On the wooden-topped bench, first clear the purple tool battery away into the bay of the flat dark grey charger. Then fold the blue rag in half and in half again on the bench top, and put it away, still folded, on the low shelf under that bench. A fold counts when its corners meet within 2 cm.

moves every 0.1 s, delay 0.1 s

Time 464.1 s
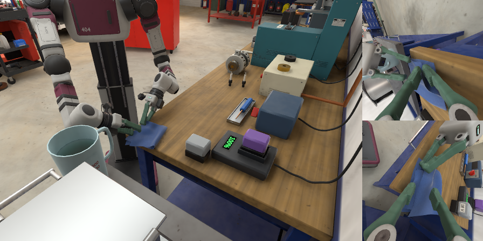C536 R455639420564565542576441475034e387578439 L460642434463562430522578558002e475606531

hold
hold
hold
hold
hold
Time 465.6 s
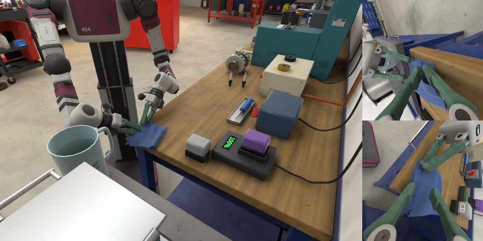C536 R455639420564565542576441475034e387578439 L460642434463562430522579558002e475606531

hold
hold
hold
hold
hold
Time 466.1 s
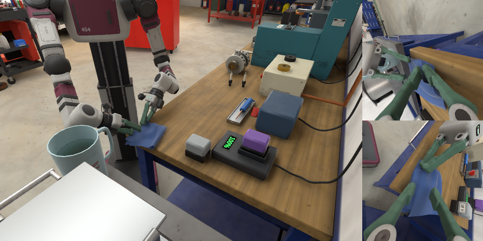C536 R455639420564565542576441475034e387578439 L460642434463562430522579558002e475606531

L500503499
hold
hold
L500503500
L501503501
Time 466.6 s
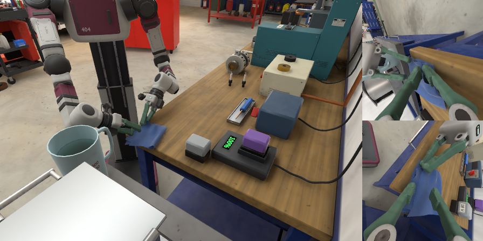C536 R455639420564565542576441475034e387578439 L460642434463562430522579558002e475606531

L501503502
L502503503
L503503504
L503503505
L503503505
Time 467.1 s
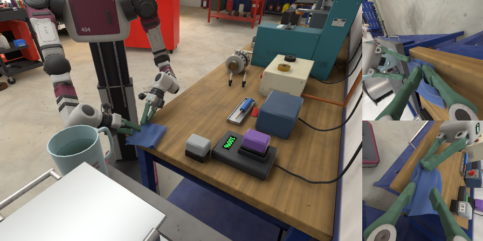C536 R455639420564564542576441474034e387578439 L461642435463561430522579558002e476606533

L502503504
hold
hold
hold
hold
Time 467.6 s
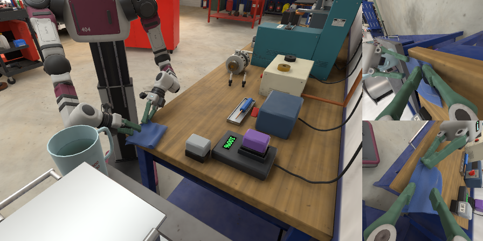C536 R455639420564565542576441475034e387578439 L461642437463562430522578558002e476606534

hold
hold
hold
hold
hold
hold
L500503499
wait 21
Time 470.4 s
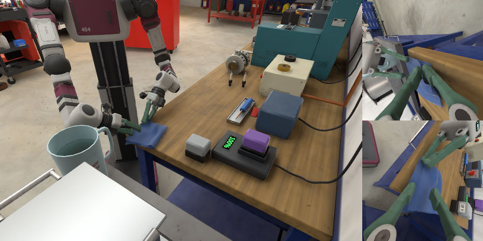C536 R455639420564564542576441475034e387578439 L461642437463562430522578558002e476605534

hold
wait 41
L501500499
L501497500
L500493500
L499491502
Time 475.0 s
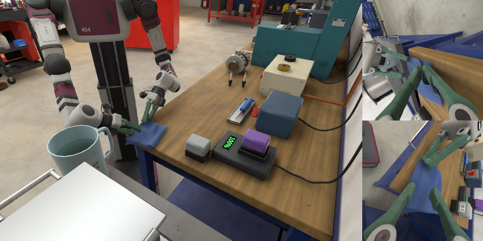C536 R455639420564564542576441474034e387578439 L462641437463562431522578558002e477605534

L498492505
L497495507
L497498508
L498500508
L499501507
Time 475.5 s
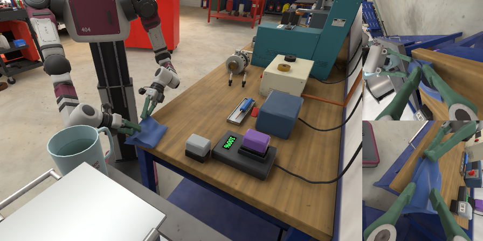C536 R455639420564564542576441474034e387578439 L460638440463562431522578558002e477604537

L500501506
hold
hold
hold
hold
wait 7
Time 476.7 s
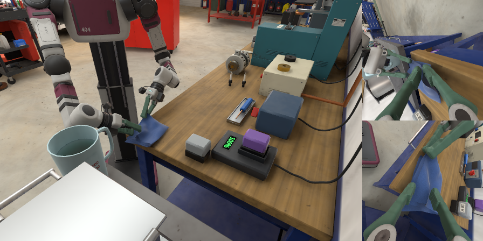C536 R456639420564564542576441474034e387578439 L460639442463562431522578558002e476604540

hold
hold
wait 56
L501501499
L502501497
L503501495
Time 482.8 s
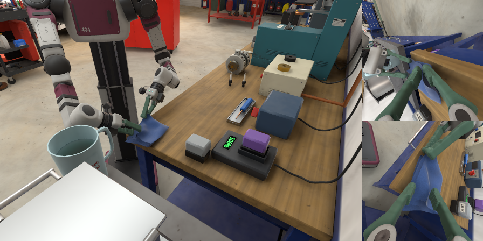C536 R456639420564564542576441474034e387578439 L460639441463562431522578558002e476604539

L504502494
L503502494
L502501496
L501500498
hold
